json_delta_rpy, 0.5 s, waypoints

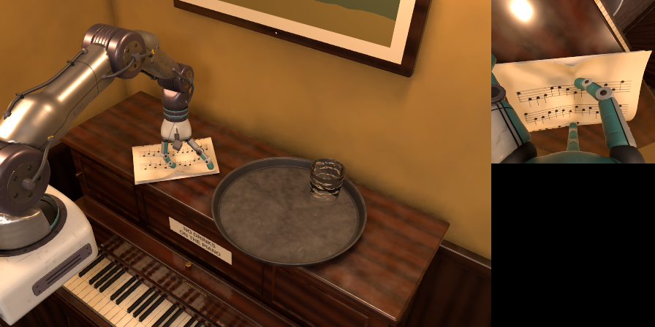R 493 78 1145, -13 -2 -99, -26 97 1, 114, tips 0 -93 106, 8 5 124, -77 45 111. Camera -166 -610 1892, 63 46 -63, 59 -81 1

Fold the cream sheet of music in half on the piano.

{"arm": {"position": {"x": 1.3, "y": 0.7, "z": 17.1}, "rotation": {"roll": -0.1, "pitch": -2.0, "yaw": -5.4}, "grip": 1.00, "thumb": {"thumb_x": 0.0, "thumb_y": 24.0, "thumb_z": 17.0}, "index": {"index_x": 51.2, "index_y": 29.5, "index_z": -0.7}, "middle": {"middle_x": 18.0, "middle_y": -10.0, "middle_z": 12.0}}}
